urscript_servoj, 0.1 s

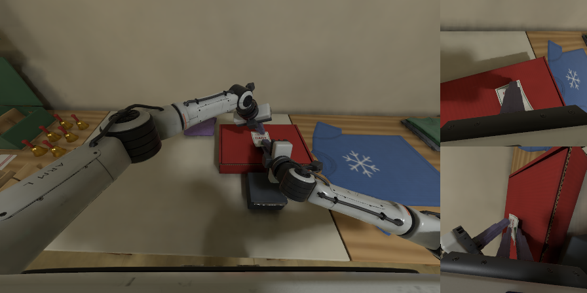R joints 33 47 -66 126 -11 -74 -13, 527 -180 109, 89 -1 -47, -47 1 -89, 13. L joints 78 -10 -88 42 84 -49 42, 616 -186 98, 29 -49 -82, -22 -87 44, 0. Torso joints 344. Base. Head 0 50. Camera 146 0 549, 64 0 -76, 0 -100 0
servoj([0.5818, 0.8179, -1.1598, 2.1958, -0.1983, -1.2916, -0.2186]) # right
rq_move(229) # right
servoj([1.3574, -0.1821, -1.5364, 0.7279, 1.4644, -0.8603, 0.7270]) # left
rq_move(255) # left
set_torso([0.344])
set_base([0.000, 0.000, 0.0000])
set_head([-0.0015, 0.8715])

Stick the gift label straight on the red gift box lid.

servoj([0.5833, 0.8167, -1.1592, 2.1913, -0.1962, -1.2886, -0.2193]) # right
servoj([1.3533, -0.1875, -1.5376, 0.7158, 1.4657, -0.8623, 0.7201]) # left
set_head([-0.0020, 0.8700])
